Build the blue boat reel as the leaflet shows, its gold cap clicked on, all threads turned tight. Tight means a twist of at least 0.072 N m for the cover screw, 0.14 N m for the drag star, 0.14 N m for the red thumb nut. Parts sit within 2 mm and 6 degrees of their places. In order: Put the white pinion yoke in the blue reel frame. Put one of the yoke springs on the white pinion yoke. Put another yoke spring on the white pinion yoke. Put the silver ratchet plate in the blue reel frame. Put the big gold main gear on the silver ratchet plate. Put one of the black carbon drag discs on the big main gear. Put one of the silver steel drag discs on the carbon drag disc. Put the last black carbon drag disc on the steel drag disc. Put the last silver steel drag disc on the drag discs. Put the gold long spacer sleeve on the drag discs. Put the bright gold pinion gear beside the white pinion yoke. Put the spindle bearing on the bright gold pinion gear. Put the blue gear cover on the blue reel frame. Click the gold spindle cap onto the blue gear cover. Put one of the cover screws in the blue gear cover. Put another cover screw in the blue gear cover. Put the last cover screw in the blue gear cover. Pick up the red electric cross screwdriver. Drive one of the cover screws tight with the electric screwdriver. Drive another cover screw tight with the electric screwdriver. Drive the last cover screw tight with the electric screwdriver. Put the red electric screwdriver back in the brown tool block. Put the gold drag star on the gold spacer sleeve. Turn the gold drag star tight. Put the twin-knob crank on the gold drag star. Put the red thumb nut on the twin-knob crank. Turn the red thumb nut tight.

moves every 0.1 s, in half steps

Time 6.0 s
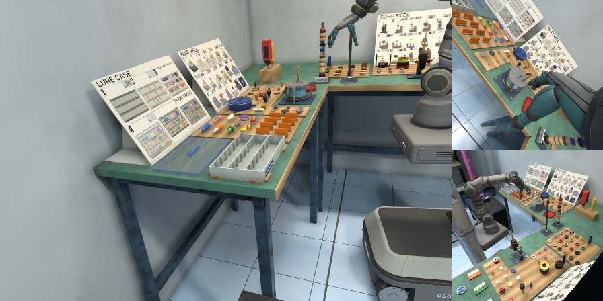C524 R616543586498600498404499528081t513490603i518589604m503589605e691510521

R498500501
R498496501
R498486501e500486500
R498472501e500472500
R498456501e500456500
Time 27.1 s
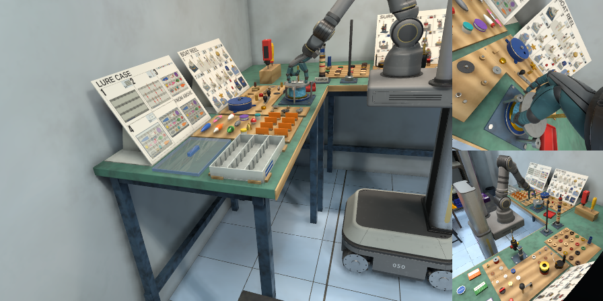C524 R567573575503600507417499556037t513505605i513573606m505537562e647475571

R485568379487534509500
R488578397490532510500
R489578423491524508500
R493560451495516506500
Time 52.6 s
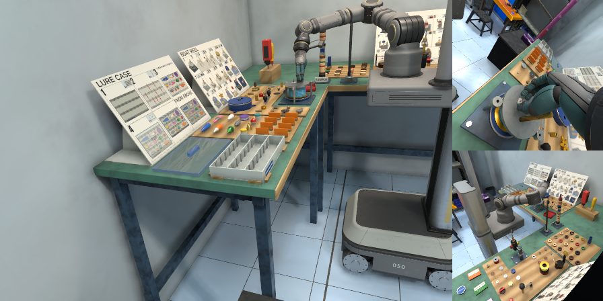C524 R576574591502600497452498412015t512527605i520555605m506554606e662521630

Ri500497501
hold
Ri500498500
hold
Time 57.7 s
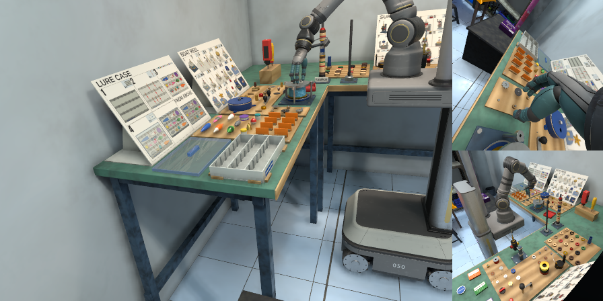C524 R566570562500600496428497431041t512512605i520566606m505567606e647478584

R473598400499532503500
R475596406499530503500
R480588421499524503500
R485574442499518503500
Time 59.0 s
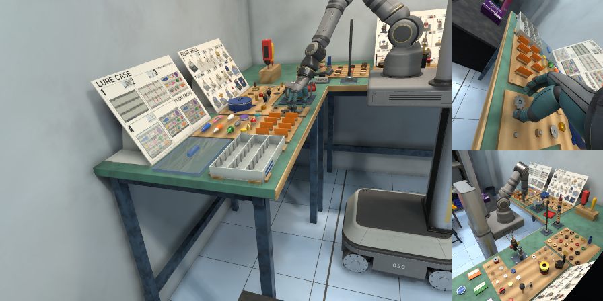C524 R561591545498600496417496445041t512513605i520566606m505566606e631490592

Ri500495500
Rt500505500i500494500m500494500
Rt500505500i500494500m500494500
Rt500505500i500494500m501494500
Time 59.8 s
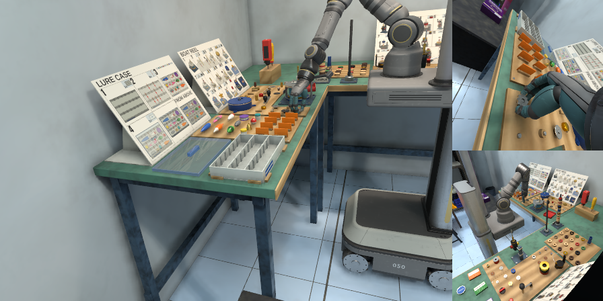C524 R561593545498600496417496445020t512520605i520553606m505552606e629492593

Rm500493499
Rt501507499i500497499m500498498
Rt501512498i499493499m499496498
Rt501510499i499494500m499498498
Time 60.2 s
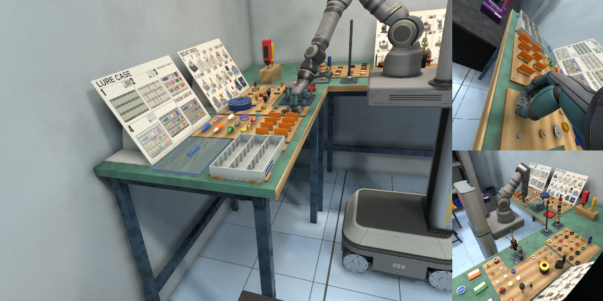C524 R561593545498600496417496445018t512520604i520552605m506550606e629492593

Rt501510498i499494499m500496498
Rt501510498i499494498
hold
R500498500t501511498
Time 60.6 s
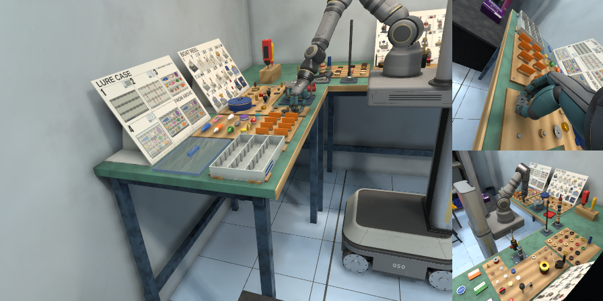C524 R561593545498600496417496445017t512521604i520552606m506549605e629492593

R500492500i499494498
R501480502500502500500t502511497m499495498
R503460515500510500500t502512497
R508440533500520500500i499493498
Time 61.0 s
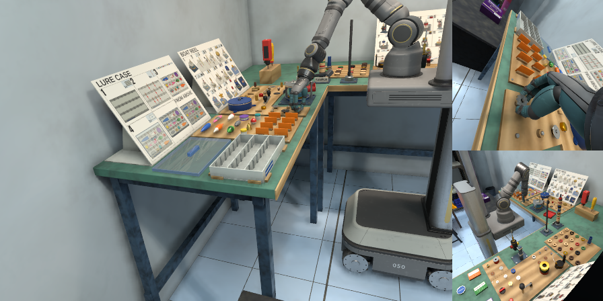C524 R561591545498600496416496446017t512521604i520552606m505549605e631490591

R513422561500536500500
R517410585500552500500
R521406605500562500500t502513497i498492497
R522404611500566500500t502514496i498491497
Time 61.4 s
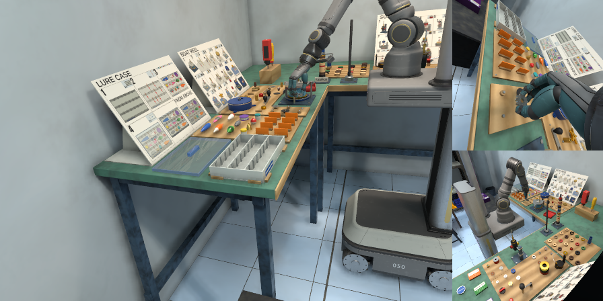C524 R563578556497600496406496466017t512521604i520552606m505549605e644479583

R525402614500568500500
R525400614498570501500
R526404620498570501500
R527414629500570500500
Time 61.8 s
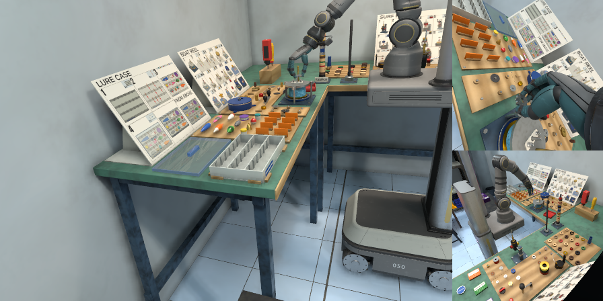C524 R567563574495600497400495502016t512522604i520552606m505549605e659473569

R528438636502570499500
R528464636502566499500
R525496614503554501500
R517516585501538502500
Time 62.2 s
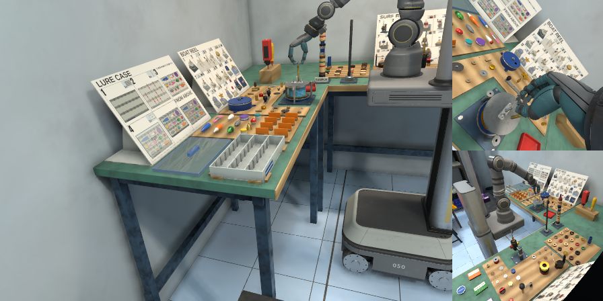C524 R571556594495600499407496536016t512522604i520552606m505549605e664472567

R511522551
R505514525500510500500
hold
R501502504502502499500
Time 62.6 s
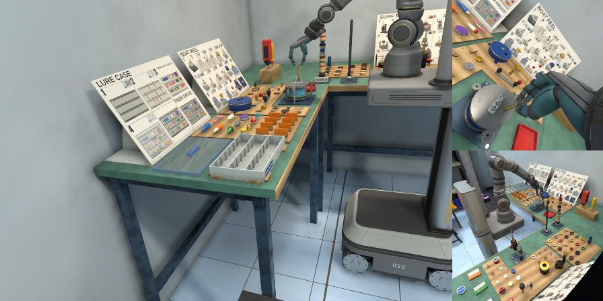C524 R573559601494600499410495544016t512522604i520552606m505549605e663472568

hold
hold
hold
hold
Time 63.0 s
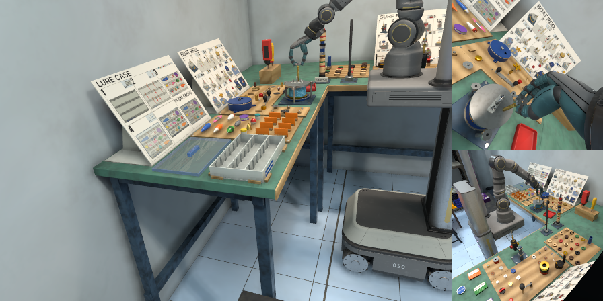C524 R573559601495600500411495545016t512522604i520552606m505549605e663472568

hold
R501502504
R500506507
R498508508
hold
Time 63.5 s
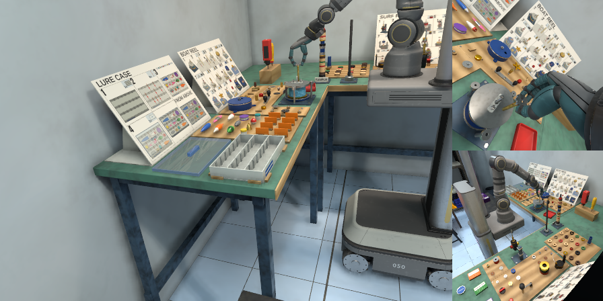C524 R573559601495600500411495545016t512522604i520552606m505549605e662472569

R498504504
hold
R501504502
Rt501513497i498490497m500497499
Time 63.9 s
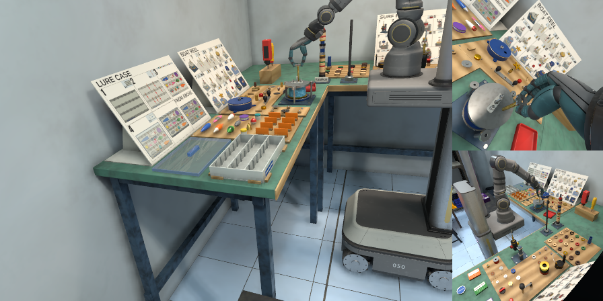C524 R573560602494600500411495545016t512522604i520552606m505549605e662472569

R501504502
R498504501
R498504501
R498504501
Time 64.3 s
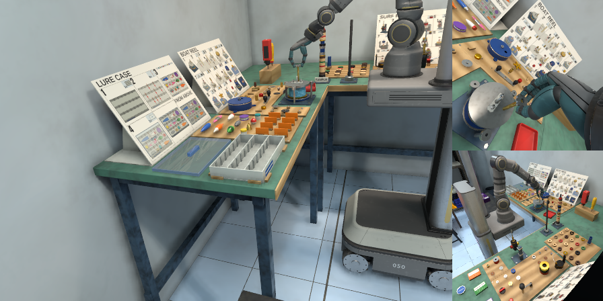C524 R573561602495600500411495545016t511522604i520552606m505549606e661472570

hold
hold
hold
R499516503
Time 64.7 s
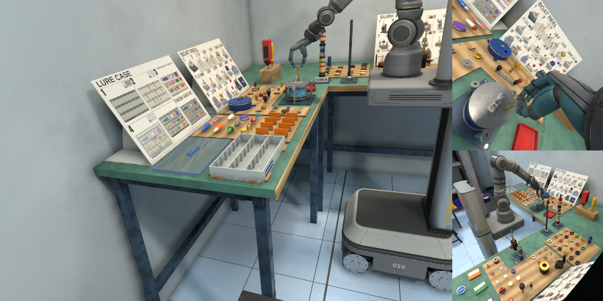C524 R573561602495600500411495545016t511521604i520551606m505549606e661472570

R499534503
R499546503
R501552502
R500552500
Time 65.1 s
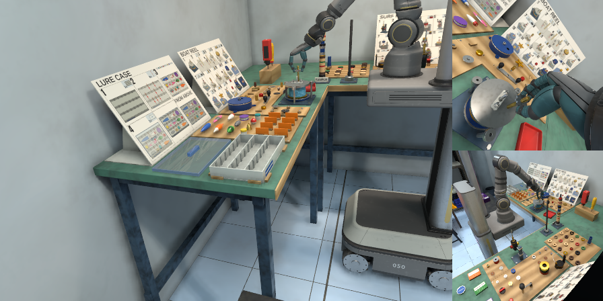C524 R573567602495600500411495545016t512521604i520551606m505549606e658473573

R502550499497500499500e457508490
R502540499e456508472
R500526500500500500500e462508455
R501516502t503514496i498490496e470508455
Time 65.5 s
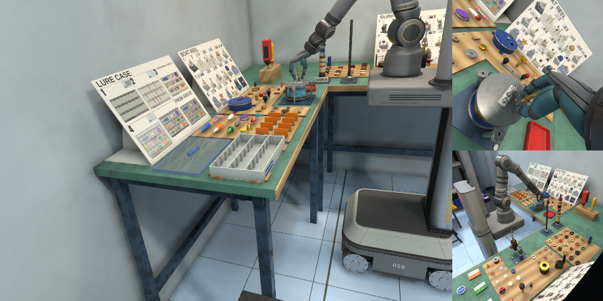C524 R573574602495600499411496545016t511522604i520551606m505549606e651474570

R501512502
R499510503t502508498i499494498m500498499
R499506503503500501500t500501500i500499500m500499500
Rt499499500i500501500m500501500
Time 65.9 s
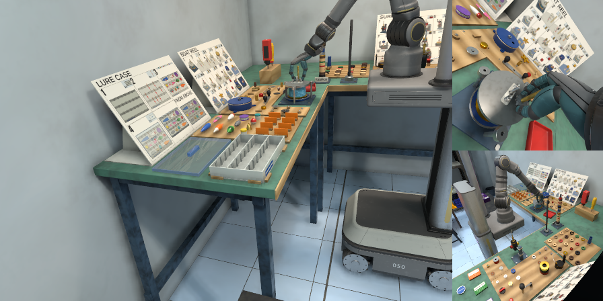C524 R573576602495600499411496545017t512521604i520552606m505550606e648475565

R498500501t499498500i500501500m500502500
Rt500498500i500502500m500503500
Rt500497500i500502500m500503500
Rt501492500i500509500m500511500
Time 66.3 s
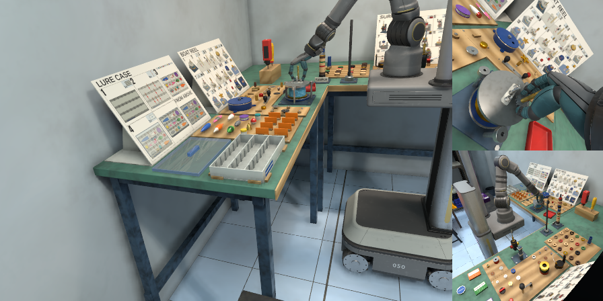C524 R573576602495600500411495545022t511519604i520554606m505552606e648475564

Rt501491500m500510499
Rt502491500i500506499
hold
hold
